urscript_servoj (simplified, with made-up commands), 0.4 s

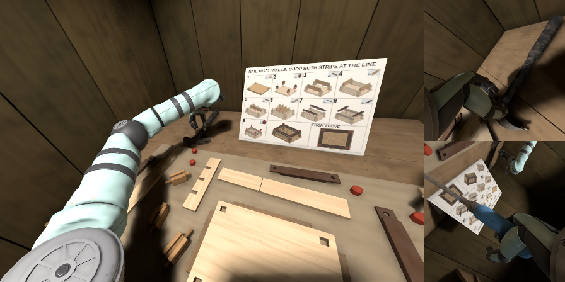R joints 85 83 -48 128 45 -48 8, 590 -167 255, 97 -15 -19, 18 97 15, 0, tips 8 22 101, 16 29 63, 5 29 58. L joints 84 73 -57 74 109 -140 157, 597 483 67, -1 0 -100, 2 -100 0, 35, tips 13 -16 105, 18 -63 105, 4 -63 105. Torso joints 155. Base. Head 37 25. Camera 198 56 401, 59 55 -59, 59 -79 -15
right: servoj([1.4862, 1.4476, -0.8445, 2.2307, 0.7840, -0.8414, 0.1475])
right: rq_move(255)
right: set_thumb([0.008, 0.022, 0.101])
right: set_index([0.016, 0.029, 0.063])
right: set_middle([0.005, 0.029, 0.058])
left: servoj([1.4726, 1.2667, -0.9925, 1.2917, 1.9004, -2.4519, 2.7439])
left: rq_move(145)
left: set_thumb([0.013, -0.016, 0.105])
left: set_index([0.018, -0.063, 0.105])
left: set_middle([0.004, -0.063, 0.105])
set_torso([0.155])
set_base([0.000, 0.000, 0.0000])
set_head([0.6525, 0.4363])

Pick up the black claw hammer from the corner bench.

right: servoj([1.4878, 1.4495, -0.8442, 2.2322, 0.7880, -0.8416, 0.1476])
right: set_index([0.017, 0.030, 0.060])
right: set_middle([0.005, 0.032, 0.055])
left: servoj([1.5226, 1.1223, -1.0249, 0.9516, 1.8205, -2.4381, 2.7704])
left: rq_move(144)
set_base([0.000, 0.000, -0.0002])
set_head([0.6502, 0.4363])
